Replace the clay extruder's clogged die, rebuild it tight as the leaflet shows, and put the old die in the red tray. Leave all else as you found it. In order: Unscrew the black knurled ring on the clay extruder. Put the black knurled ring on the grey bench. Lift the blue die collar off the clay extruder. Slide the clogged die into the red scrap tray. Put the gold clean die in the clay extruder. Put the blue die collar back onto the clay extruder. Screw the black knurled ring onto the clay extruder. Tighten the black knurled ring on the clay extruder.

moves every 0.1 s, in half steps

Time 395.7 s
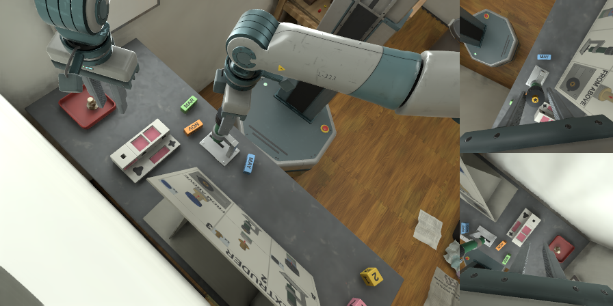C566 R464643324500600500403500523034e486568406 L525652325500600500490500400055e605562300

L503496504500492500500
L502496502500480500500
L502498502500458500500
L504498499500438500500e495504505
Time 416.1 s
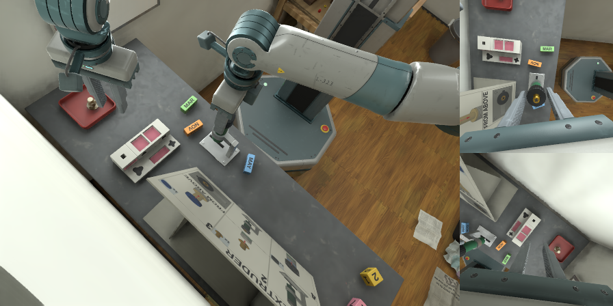C566 R464643324500600500403500523034e486568407 L526653326500600500539500592055e607571302

L502498502500370500500
L502498502500370500500e501520508
L504498499500372500500
L502496500500380500500
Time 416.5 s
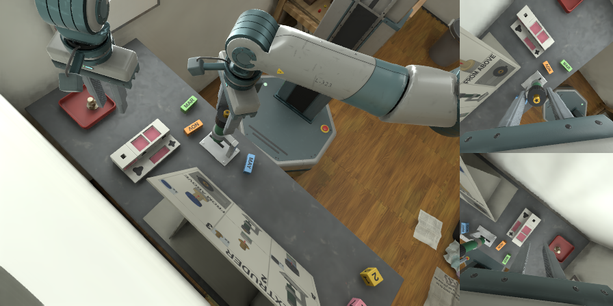C566 R464643324500600500403500523034e486569407 L526653326500600500474500597055e607574303

L502498500500392500500
L502498502500416500500
L502498502500442500500
L504500501500470500500
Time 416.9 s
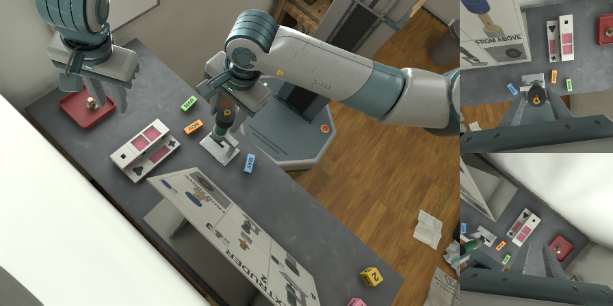C566 R464643324500600500403500523034e486569407 L526652326500600500422500563055e608577304

hold
hold
hold
L502496500498500502460
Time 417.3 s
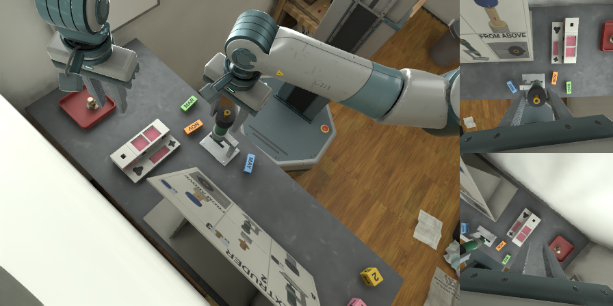C566 R464643324500600500403500523034e486569407 L526653326500600500419500558055e608578304

L502496500498500502460
L504496499500500500460
L504496499500500500490
L504496499500502500490
L504496499500510500490
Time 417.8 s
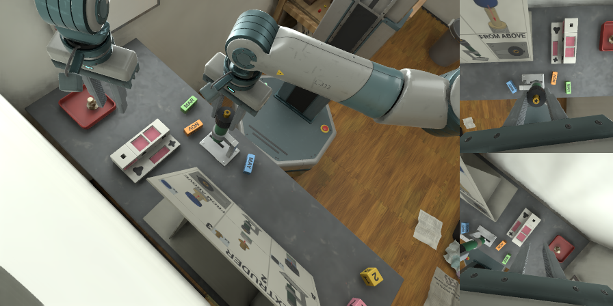C566 R464643324500600500403500523034e486569407 L526653326500600500419500558042e608578304

L504496499500524500500e494488501
L504496499500548500500
L504496499500570500500
L506496499500586500500
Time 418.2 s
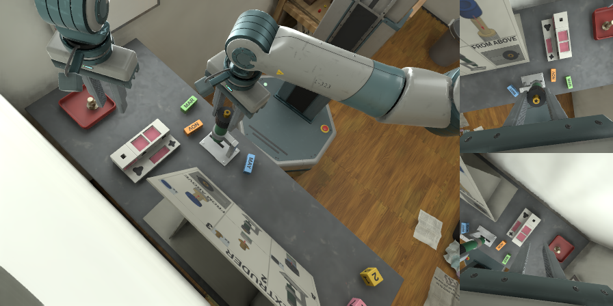C566 R464643324500600500403500523034e487568407 L526653326500600500434500575042e608576303

L506496499500594500500
L506496499500596500500e493478495
L506496499500596500500
L506496499500596500500
